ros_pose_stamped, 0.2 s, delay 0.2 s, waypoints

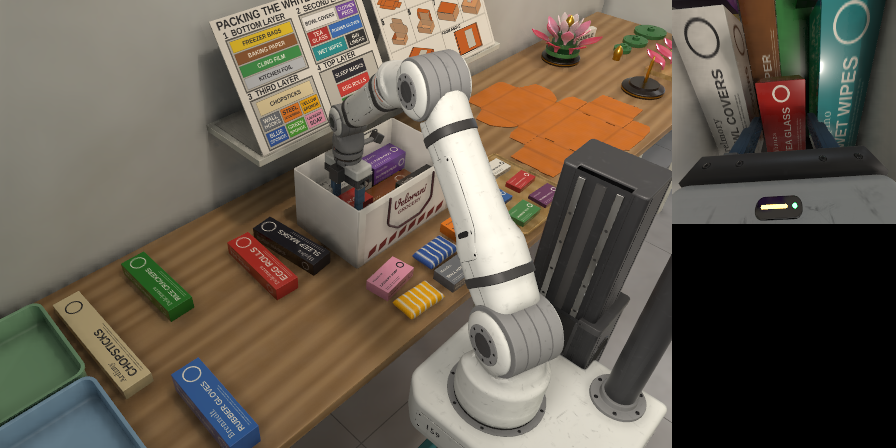R -137 -555 105, 0 1 -100, 2 100 1, 65. Base. Camera 657 221 986, -53 -54 -65, -72 70 0
pose: {position: {x: -0.1367, y: -0.5545, z: 0.1048}, orientation: {x: -0.011, y: -1.000, z: -0.004, w: 0.000}}
gripper: {position: 0.0652}
base: {forward: 0.0000, left: 0.0000, turn_left: 0.000}

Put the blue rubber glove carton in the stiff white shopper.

pose: {position: {x: -0.1158, y: -0.5480, z: 0.1900}, orientation: {x: -0.011, y: -1.000, z: -0.003, w: -0.002}}
base: {forward: 0.0001, left: -0.0001, turn_left: 0.001}
